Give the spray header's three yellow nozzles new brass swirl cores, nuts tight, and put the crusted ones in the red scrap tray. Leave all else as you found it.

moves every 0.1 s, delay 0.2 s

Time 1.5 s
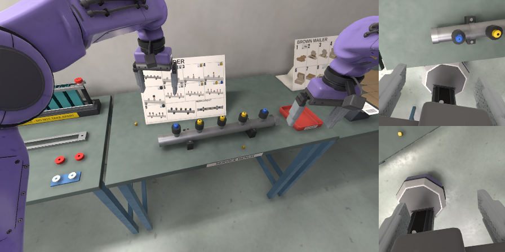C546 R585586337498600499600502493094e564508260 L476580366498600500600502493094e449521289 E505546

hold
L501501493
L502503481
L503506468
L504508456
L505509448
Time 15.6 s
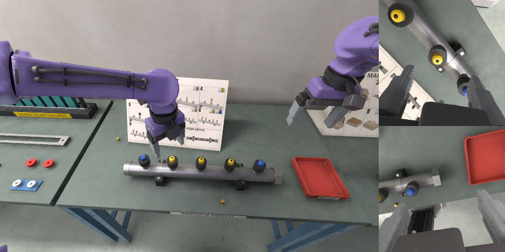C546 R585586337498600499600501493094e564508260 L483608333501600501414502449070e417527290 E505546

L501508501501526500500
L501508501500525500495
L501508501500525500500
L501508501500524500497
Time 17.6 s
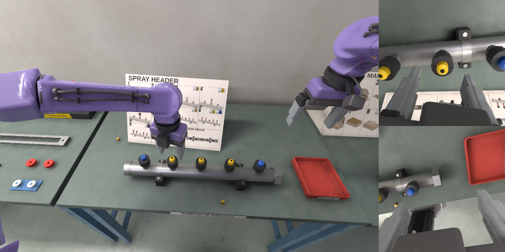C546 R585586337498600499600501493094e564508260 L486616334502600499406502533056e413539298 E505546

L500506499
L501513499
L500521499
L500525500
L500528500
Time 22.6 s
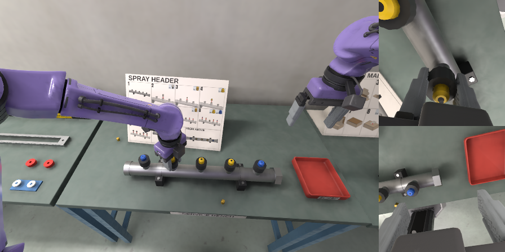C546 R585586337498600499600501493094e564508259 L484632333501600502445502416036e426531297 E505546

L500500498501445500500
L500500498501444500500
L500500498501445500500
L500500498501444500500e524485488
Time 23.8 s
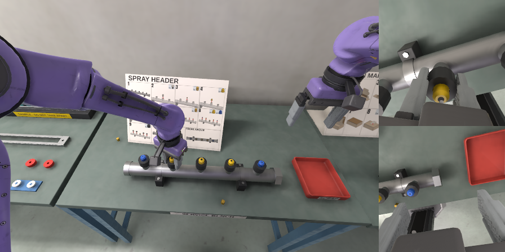C546 R585586337498600499600501493094e564508259 L485632331498600500592502461036e447519286 E505546

L501499496500445501500
L501499496500445501500
L501499496500445501500e522498488
L501499496500445501500e515499492
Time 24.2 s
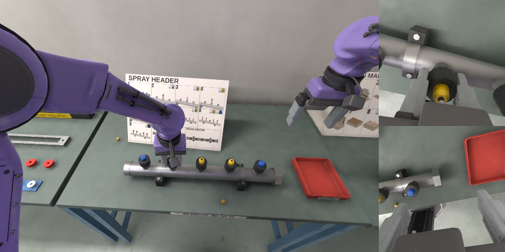C546 R585586337499600499600501493094e564508259 L486632331498600499597502526036e456517282 E505546

L502499496500445500500e508500496
L502499497500445500500e506500497
L502499497500445500500e505500498
L502499497500445500500e503500498
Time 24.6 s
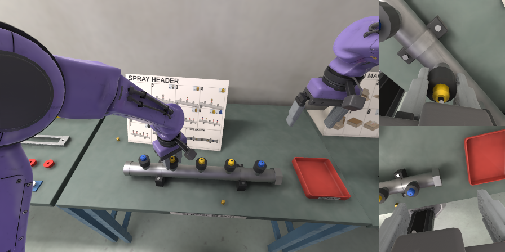C546 R585586337499600499600501493094e564508259 L487632332499600498566502575036e459517280 E505546

L502499497500445500500e501500499
L503499497500445500500e500500500
L503499497500446500500
L503499497500453500500e508500496
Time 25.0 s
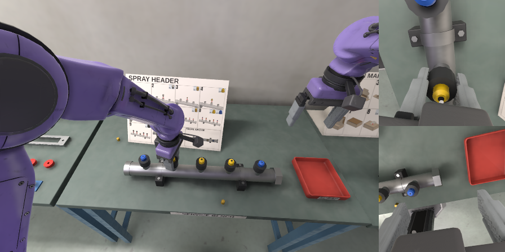C546 R585586337499600499600501493094e564508259 L487632333500600498521502598036e460517280 E505546

L503499498499462500500
L503499498499475500500
hold
hold
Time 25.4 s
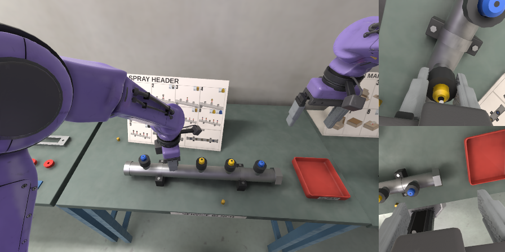C546 R585586337499600499600501493094e564508259 L487632333501600498473502596036e462517279 E505546

hold
hold
hold
L503498498
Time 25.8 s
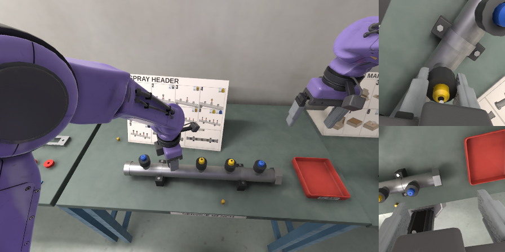C546 R585586337499600499600501493094e564508259 L487632334501600498465502594036e463517278 E505546

L503496498
hold
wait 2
L503496498500500500516
hold
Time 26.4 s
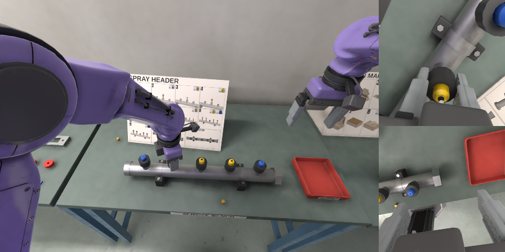C546 R585586337499600499600501493094e564508259 L487632333501600498465502594036e463517278 E505546

hold
L500500499499501500500
hold
hold
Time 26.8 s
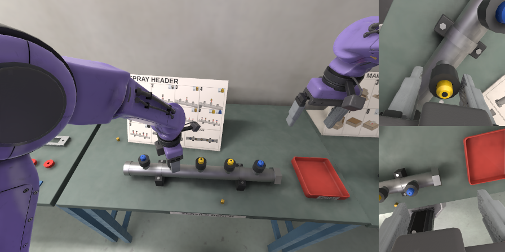C546 R585586337498600499600502493094e564508260 L487631333501600499465502594052e462517278 E505546

L499500500
hold
hold
hold
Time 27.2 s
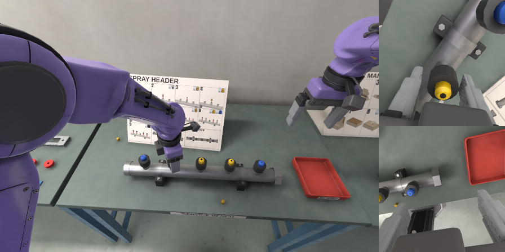C546 R585586337498600499600501493094e564508260 L487631333501600498465502594052e462517278 E505546

L500500500
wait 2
L500500500500511500500
L500500500500523500500
L499500500500542500500
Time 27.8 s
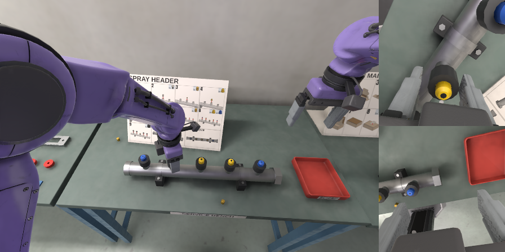C546 R585586337498600499600502493094e564508260 L487631333501600498470502595052e462517278 E505546

L499500500500556500500
L499500500500566500500
L500500500500571500500e465505518
L500500500500573500500
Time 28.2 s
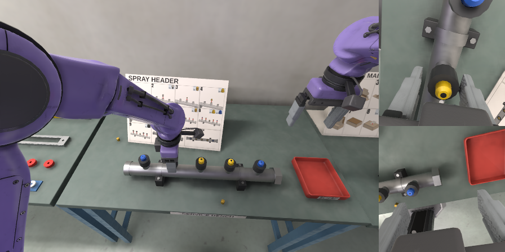C546 R585586337498600499600502493094e564508260 L487631332499600498527502596052e456517281 E505546

L500500500500573500500
L500501501500573500500
L500501500500573500500e464513518
L500500501500573500500
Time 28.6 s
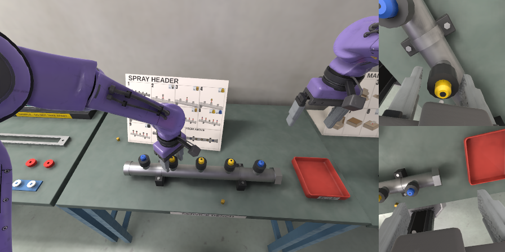C546 R585586337498600499600502493094e564508260 L487631331498600498582503557052e445519287 E505546

L500500500500573500500
L500500500500573500500
L500500500500573500500e466522516
L500500500500573500500
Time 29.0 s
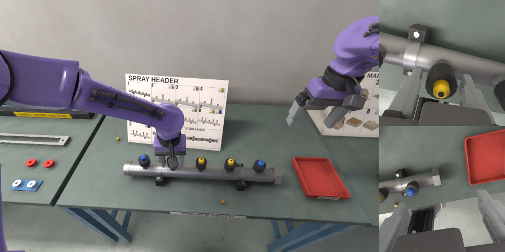C546 R585586337498600499600502493094e564508260 L486631330497600500598503483052e435524292 E505546

L500500500500573500500
L499500501500573500500e472526514
L499500500500573500500
L499501501500573500500
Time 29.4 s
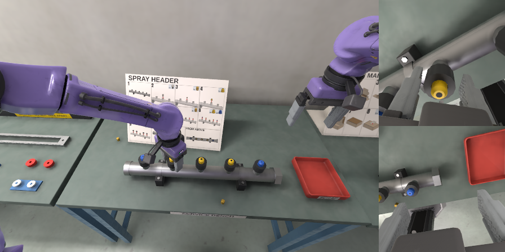C546 R585586337498600499600502493094e564508259 L484631331498600502557502418052e425531296 E505546

L500501500500573500500e478528511
L500501500500573500500
L500500500500573500500
L500500500500573500500e484526507
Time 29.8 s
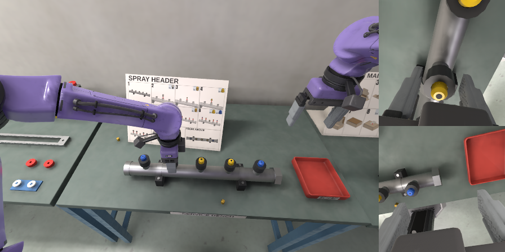C546 R585586337498600499600502493094e564508260 L484631332500600502483502402052e418539300 E505546

L500500500500573500500
L500501500500573500500
L500501501500573500500e487526505
L499501500500573500500
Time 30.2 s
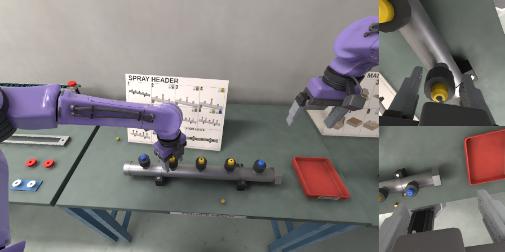C546 R585586337498600499600502493094e564508260 L484631334501600501418502442052e413547302 E505546

L500500500500572499500
L499500500500563499500
L500500500500550500500e493516503
L500500500500532500500
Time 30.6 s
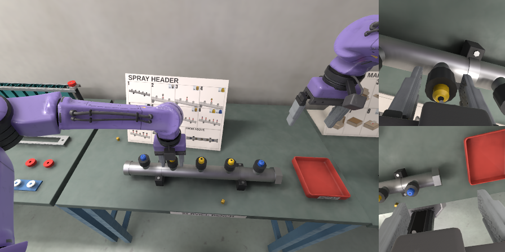C546 R585586337498600499600502493094e564508259 L486631334502600499402503522052e410554303 E505546

L500500500
L500500500500507500500
hold
hold
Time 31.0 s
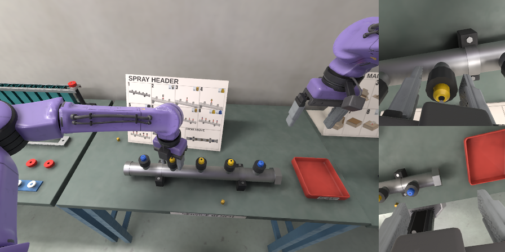C546 R585587337498600499600501493094e564508260 L486632334502600499409502542052e409557304 E505546

hold
L500500500500500500460
L500500500500500500460
L500500500500500500460
L501500499500500500490
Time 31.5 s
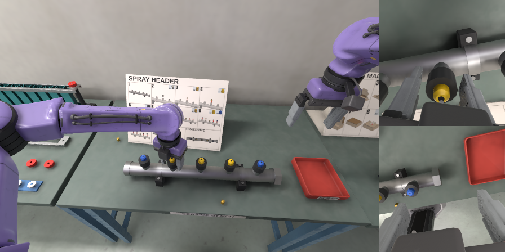C546 R585587337498600499600501493094e564508260 L486632334502600499409502542037e409557304 E505546

L501500499500500500490
L501500499500500500490
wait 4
L501500499500492500500
L501500499500483500500
L500500499500470500500
L500500499500460500500
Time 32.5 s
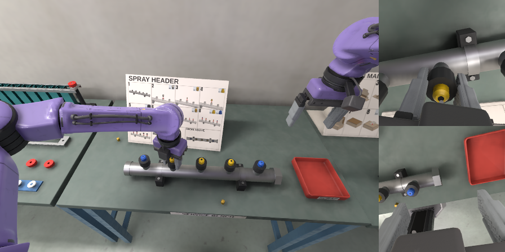C546 R585587337498600499600501493094e564508260 L486632334502600499407502537037e410557304 E505546

L500499500500453500500e504487497
L500499500500450500500
L500499500500449500500
L500499500500449500500e506484497
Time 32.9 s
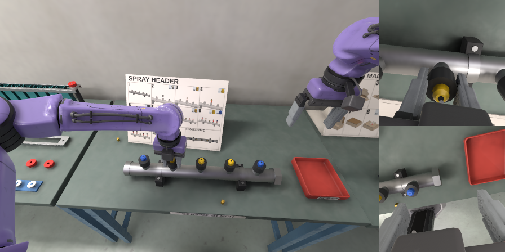C546 R585587337498600499600501493094e564508260 L485632334502600500400502499037e411552303 E505546

L500499500501449500500
L499499500501449500500
L499499500500449500500e508483495
L499499500500449500500
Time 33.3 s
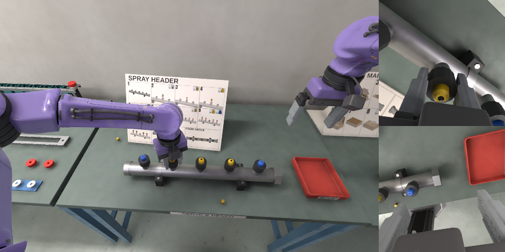C546 R585586337498600499600502493094e564508260 L484632334502600501415502447037e413547302 E505546

L499499500500449500500e508484495
L498498499500448500500
L498498499500448500500
L498498499500448500500e511482493
